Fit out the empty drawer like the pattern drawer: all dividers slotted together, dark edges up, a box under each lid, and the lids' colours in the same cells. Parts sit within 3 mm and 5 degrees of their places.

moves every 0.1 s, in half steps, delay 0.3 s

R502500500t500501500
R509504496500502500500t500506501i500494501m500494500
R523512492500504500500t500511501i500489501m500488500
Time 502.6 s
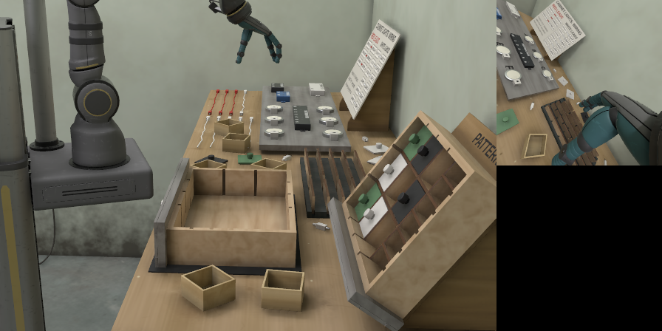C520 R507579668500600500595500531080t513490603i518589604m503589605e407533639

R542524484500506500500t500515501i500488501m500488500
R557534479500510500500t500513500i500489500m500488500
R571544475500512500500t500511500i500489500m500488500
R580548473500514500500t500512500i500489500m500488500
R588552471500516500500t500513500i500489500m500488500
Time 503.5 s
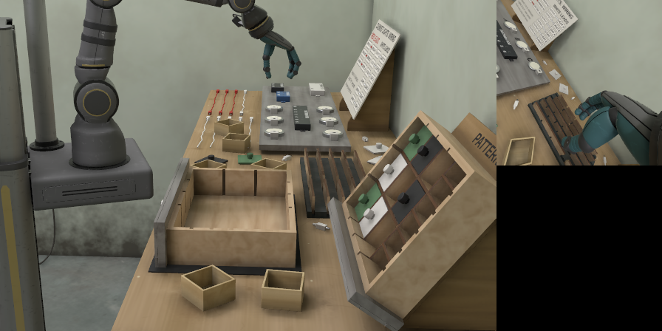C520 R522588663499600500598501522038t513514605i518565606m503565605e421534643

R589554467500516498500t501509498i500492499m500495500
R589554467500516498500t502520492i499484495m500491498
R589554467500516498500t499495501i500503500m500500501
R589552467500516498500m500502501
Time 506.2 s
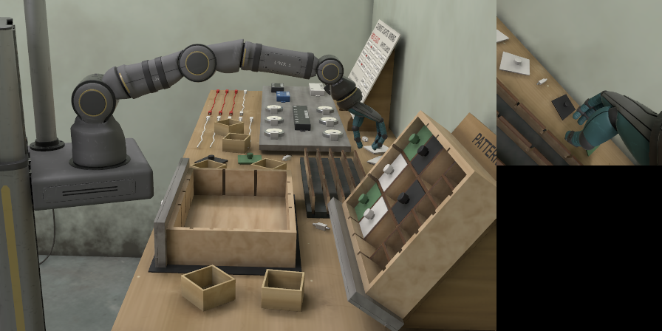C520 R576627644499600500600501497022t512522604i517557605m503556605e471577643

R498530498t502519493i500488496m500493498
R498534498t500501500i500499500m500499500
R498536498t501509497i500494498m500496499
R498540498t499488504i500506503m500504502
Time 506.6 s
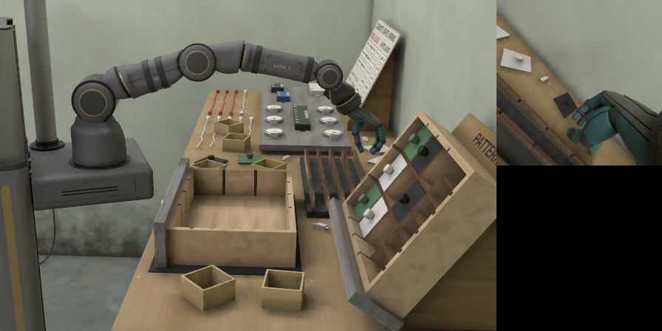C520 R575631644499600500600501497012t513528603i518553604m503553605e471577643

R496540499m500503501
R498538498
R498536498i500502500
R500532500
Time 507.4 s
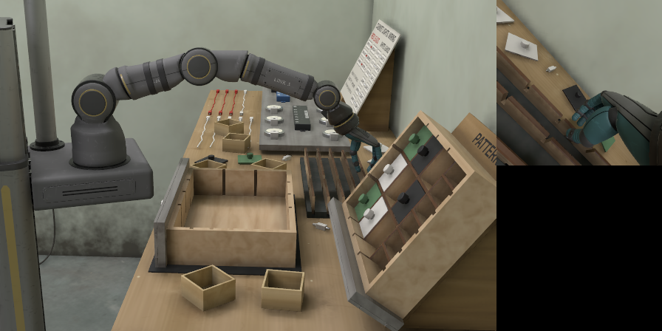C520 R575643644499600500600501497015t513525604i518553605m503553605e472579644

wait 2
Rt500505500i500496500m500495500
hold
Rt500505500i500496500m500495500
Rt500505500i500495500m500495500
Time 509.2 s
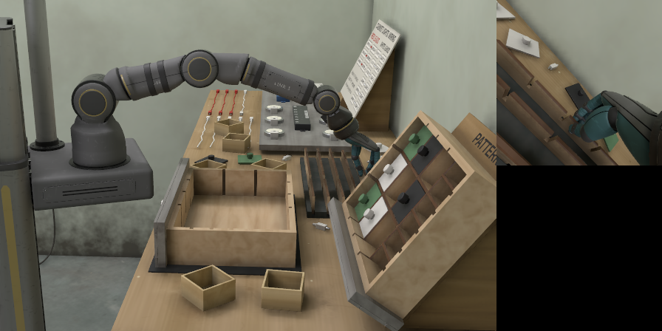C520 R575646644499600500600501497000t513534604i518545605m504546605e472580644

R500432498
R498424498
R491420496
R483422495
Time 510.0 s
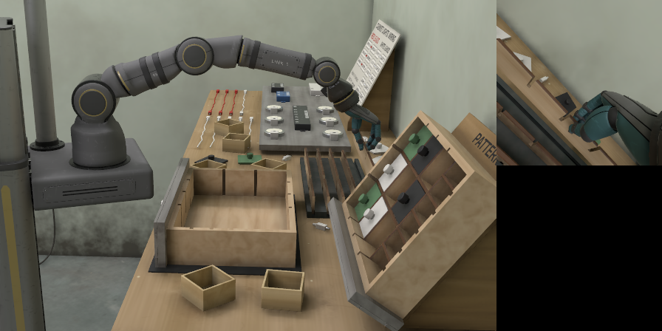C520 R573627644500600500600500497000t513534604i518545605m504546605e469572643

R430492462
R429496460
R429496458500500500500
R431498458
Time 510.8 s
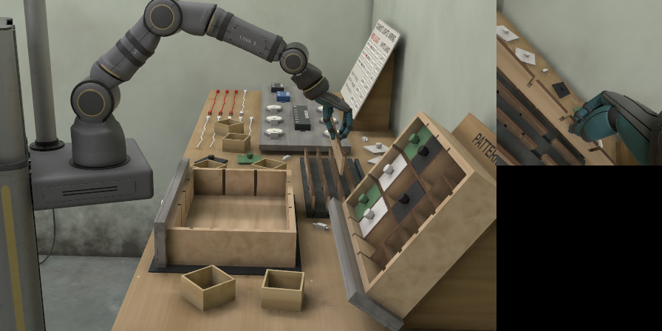C520 R553618632501600500600499497000t513534604i518545605m504546605e452549639

R434500451500500500500
R439502448
R446502441
R453502436
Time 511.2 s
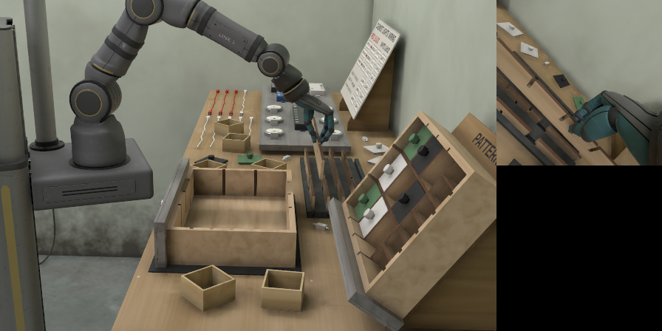C520 R541618625501600500600499497000t513534604i518545605m504546605e442542636

R457502433
R458502430
R458502430
R458500430
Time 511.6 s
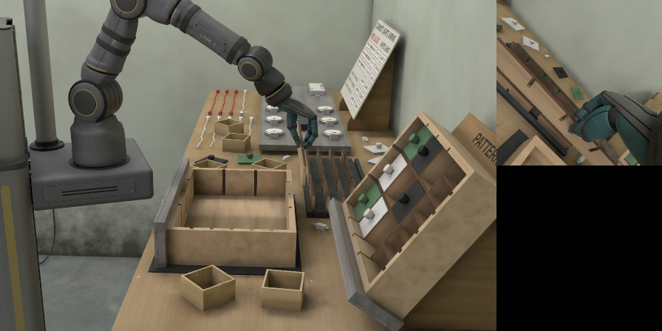C520 R531619615502600500600498497000t513534604i518545605m504546605e436539632

R458502430
R458502430
R458502430
R457502433
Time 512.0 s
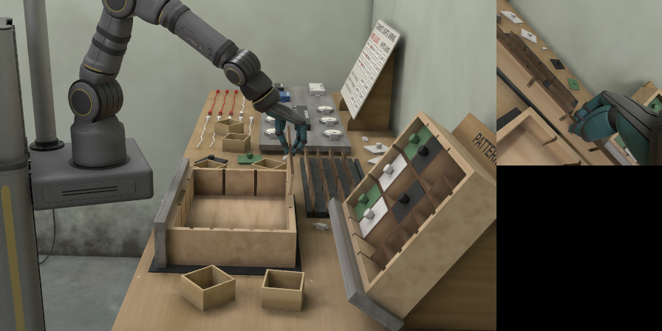C520 R524619603502600500600498497000t513534604i518545605m504546605e432538629

R457502433
R457504435
R458510441
R459516453
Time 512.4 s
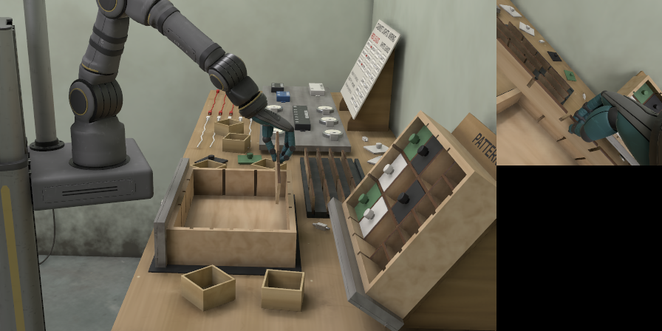C520 R516619591501600500600498497000t513534604i518545605m504546605e430538626

R462522469
R468522484
R480516494
R491506498
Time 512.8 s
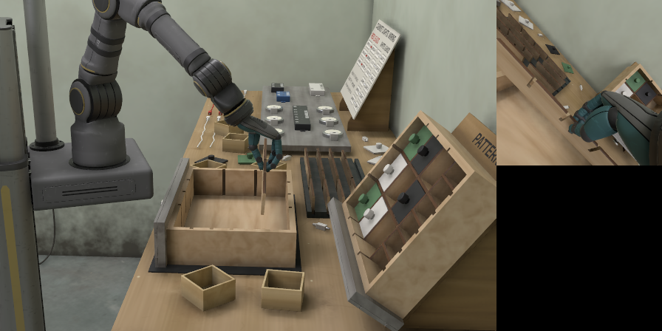C520 R509621581501600500600499497000t513534604i518545605m504546605e428538623

hold
Rt507537476i498474484m500485491
hold
hold
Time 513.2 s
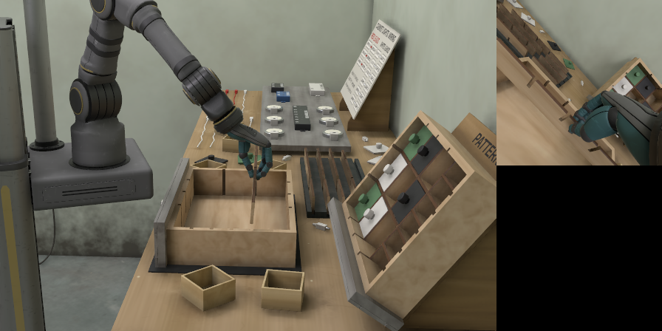C520 R504624579501600500600499497000t513534604i518545605m504546605e427538622

hold
R502500502
hold
hold
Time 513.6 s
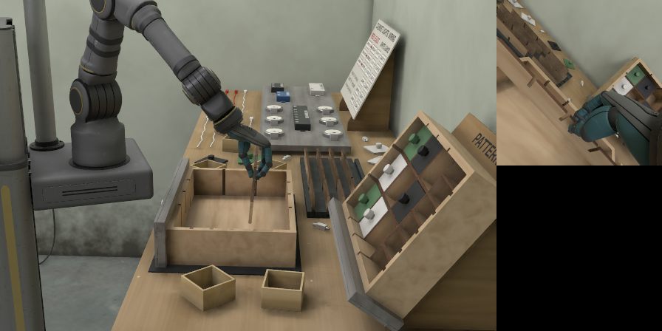C520 R504624579501600500600499497000t513534604i518545605m504546605e427538622

R500502502500500498500
R500504500499500496500
R498506500499500494500
R498508500497500494500
R498510500497500493500
R498510502499500492500
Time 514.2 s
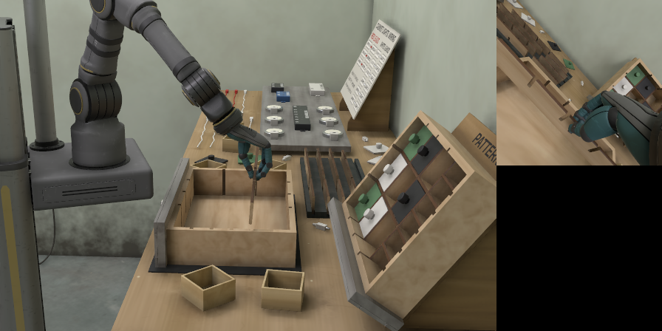C520 R505624579503600500600497497000t513534604i518545605m504546605e427538622

R500508500499500494500
R500508500499500496500
R502504500499498496500
hold
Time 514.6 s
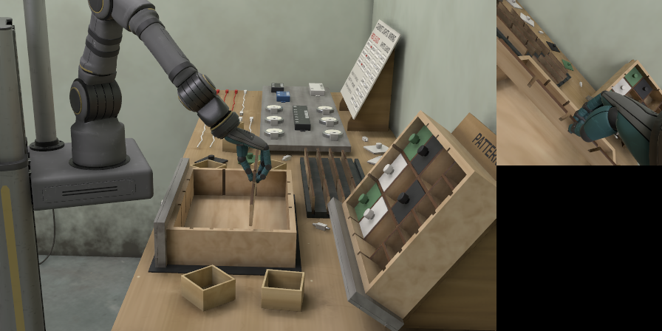C520 R504626579507600498600493497000t514534604i518545605m504546605e426538621

hold
hold
R500500502
hold
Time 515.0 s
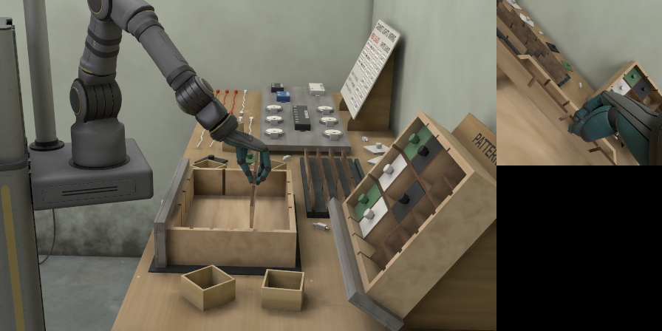C520 R504627579509600498600491498000t514534604i518545605m504546605e426538621

hold
R498502500500498500500
hold
hold
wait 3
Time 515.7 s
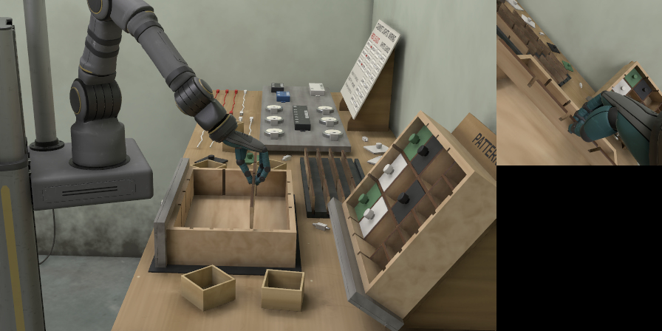C520 R504627579509600498600491499000t514534604i518545605m504546605e426538620

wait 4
R502500502500500502500
hold
R502504500
R502506500
R502508500
R500508500
R500510500
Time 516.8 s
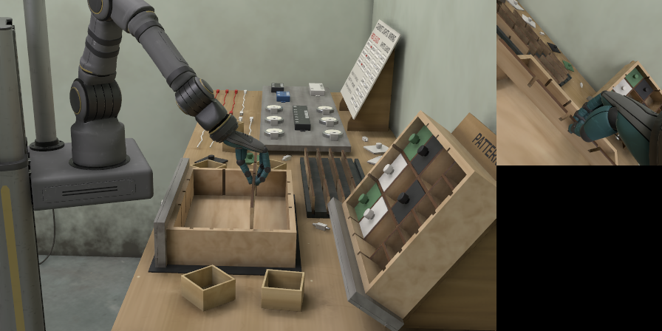C520 R504628579508600498600492499000t514534604i518545605m504546605e426539620

R500512500
R502512502
R502512500
R500512500
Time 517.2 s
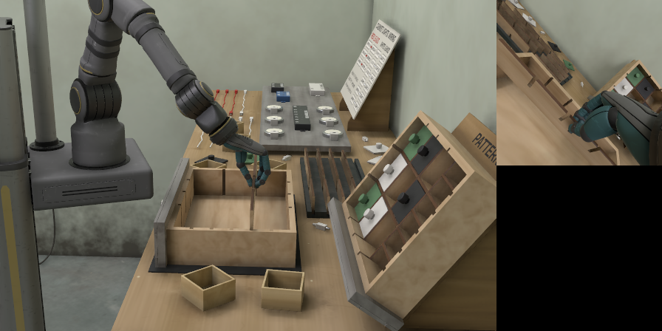C520 R504629579508600498600492499000t514534604i518545605m504546605e427539619

R500514500
R500514502
R502514502
R502514502
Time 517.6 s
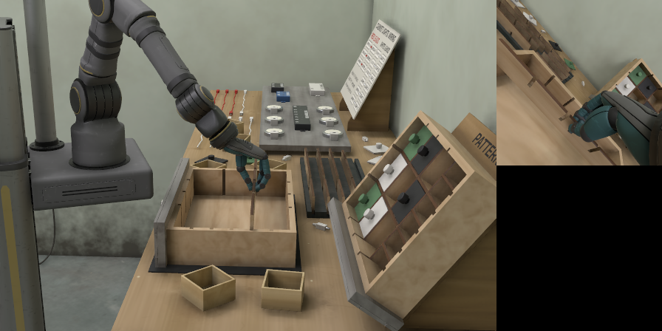C520 R504631579508600498600492499000t514534604i518545605m504546605e427540618

R502514500
R500514500
R500514500
R500514500
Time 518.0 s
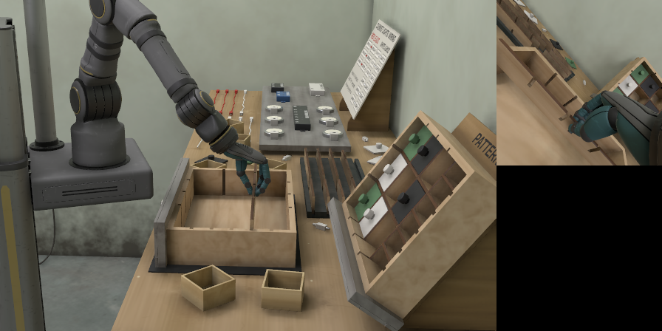C520 R504634579508600498600492499000t514534604i518545605m504546605e428540617

R502514500
R502514500
R502514502
R500514502t505537476m500485491
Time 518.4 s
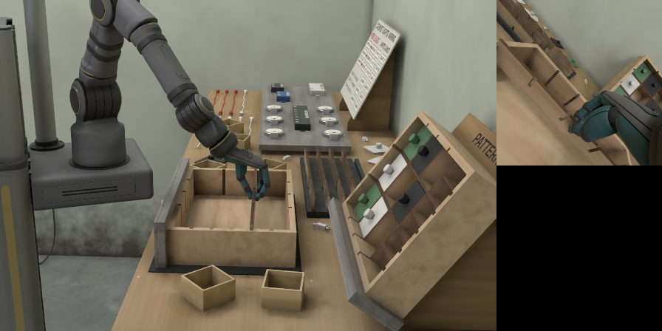C520 R504636579508600498600492499000t514534604i518545605m504546605e429541615

R500514502
R500512500
R500512500
R500514500
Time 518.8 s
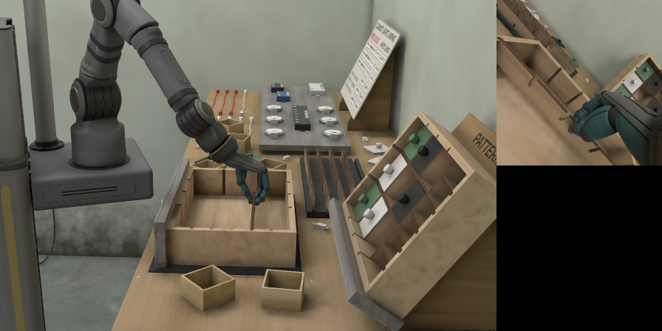C520 R504639579508600498600492499000t514534604i518545605m504546605e429542614

R500514500
R502512500
hold
R500504500
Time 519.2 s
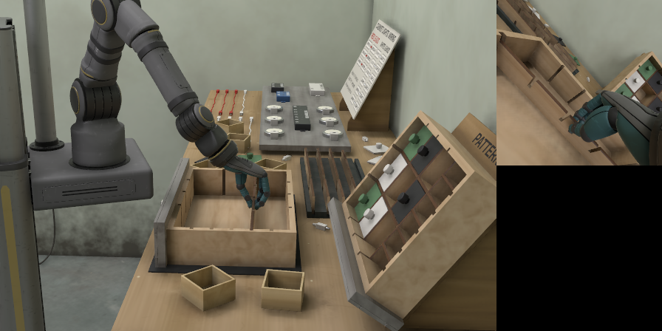C520 R504641579508600498600492499000t513534604i518545605m503546605e430543612

R500504500i498474483m501486492
R500506500
R502506500
hold
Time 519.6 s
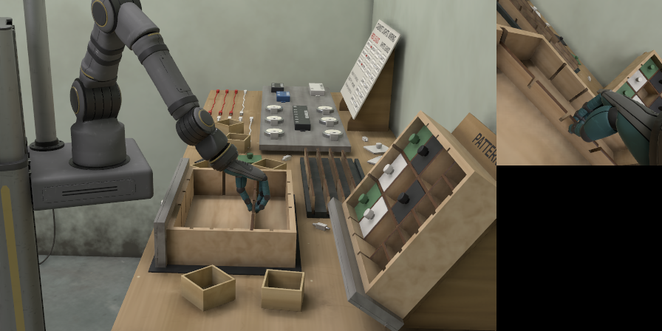C520 R504643579508600498600492499000t513534604i518545605m503545605e430544611

hold
hold
hold
hold
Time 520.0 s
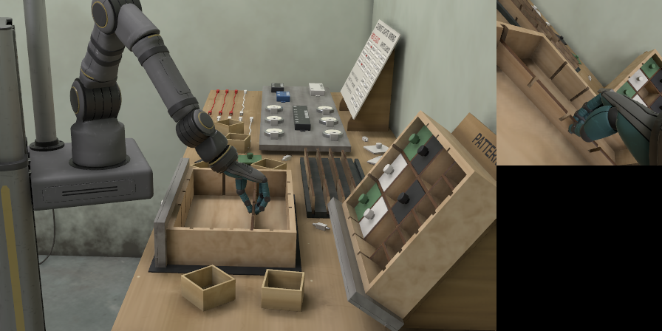C520 R504644579508600498600492499000t513534604i518545605m504546605e430544611

R500500502
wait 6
Rt502520491i499486493m500492496
Rt501500500i500499500m500499500
Rt500499500i500501500m500501500
Rt500499500i499501500m500502500
Rt500499499i500502499m500502499
Rt500498500i500502500m500503500
Rt500494500i500507500m500506500
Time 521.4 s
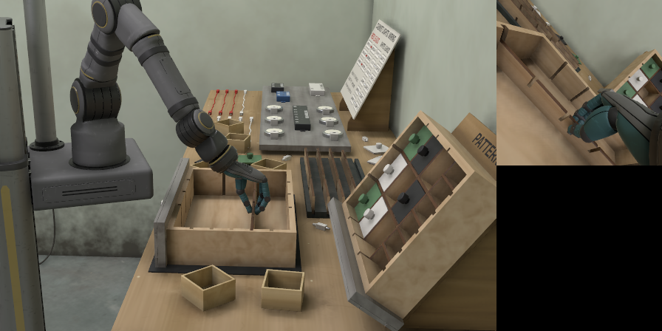C520 R504644579508600498600492499003t513531605i518547605m504547606e430544611

hold
Ri500504500m499503500
Rt499498500i500501500
hold
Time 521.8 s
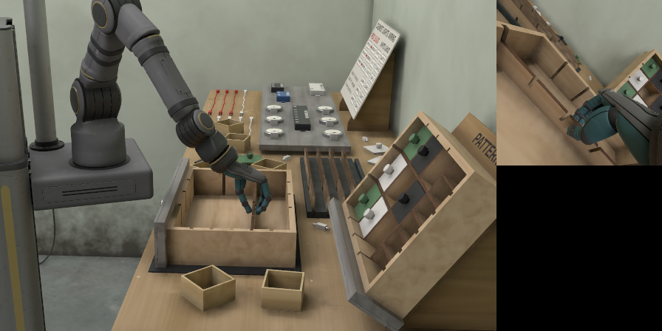C520 R504644579508600498600492499008t513529604i518550605m504550605e430544611

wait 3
R500486500
R500470500
R500448500
R503434506
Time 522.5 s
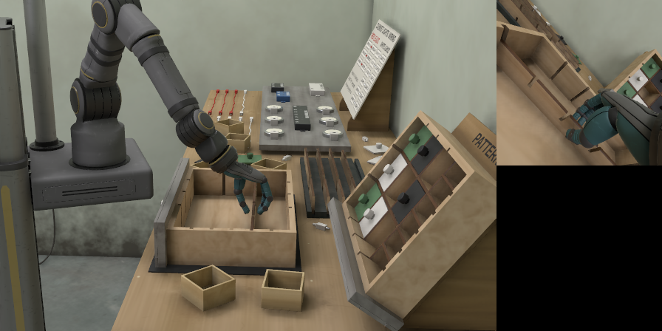C520 R504644579508600498600492499016t512525604i518554605m503553605e430544611

R515430515
R530438531500500502500
R548458548
R560480562501502504500
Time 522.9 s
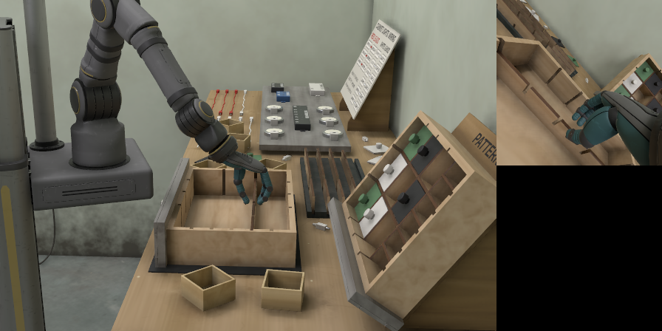C520 R504637579508600498600491499016t512525604i518554605m503553605e429541615

R566494569
R569502573
R569502573500500502500
R568500571500500502500
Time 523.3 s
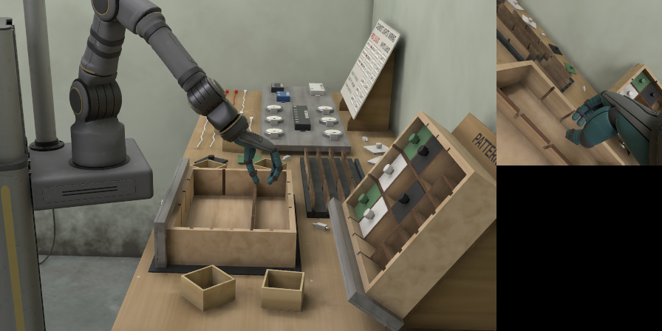C520 R511629586507600498600493498016t512525604i518554605m503553605e429539621

R568502571
R568502571500500502500
R568502571500500502500
R568502571500500502500
